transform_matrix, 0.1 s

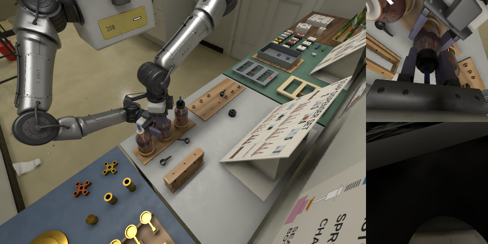R 430 -121 68, 97 26 0, -26 97 0, 55. L 431 -120 140, 0 0 -100, -66 75 0, 34. Base. Camera 789 -329 608, -47 41 -78, 69 73 -3
right matrix: -0.002 -0.260 0.966 0.430 -0.003 0.966 0.260 -0.121 -1.000 -0.002 -0.003 0.068; gripper: 0.055
left matrix: -0.747 -0.665 -0.001 0.431 -0.665 0.747 0.002 -0.120 -0.001 0.002 -1.000 0.140; gripper: 0.034
base: 0.000 0.000 0.000

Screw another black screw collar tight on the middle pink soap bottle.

right matrix: -0.006 -0.262 0.965 0.430 -0.003 0.965 0.262 -0.121 -1.000 -0.001 -0.006 0.068; gripper: 0.046
left matrix: -0.808 -0.590 -0.001 0.431 -0.590 0.808 0.002 -0.120 -0.001 0.002 -1.000 0.140; gripper: 0.001
